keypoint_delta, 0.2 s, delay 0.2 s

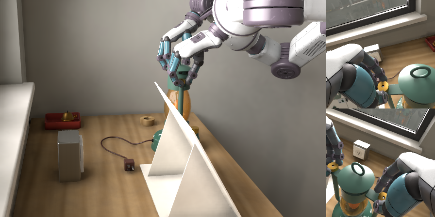R 59 337 1516, 7 96 -27, -96 0 -27, 17, tips 21 40 152, 33 75 153, 8 80 153. L 73 340 1358, -12 96 24, 91 1 41, 14, tips 21 -41 153, 35 -79 155, 9 -72 152. Base. Camera 598, 1 30 95, 100 -3 0

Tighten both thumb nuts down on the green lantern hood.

R516501496447500486476500520t501509497i500499500m500494498 L474501493528500489552501525t501489497i498510497m500500500 B500500500
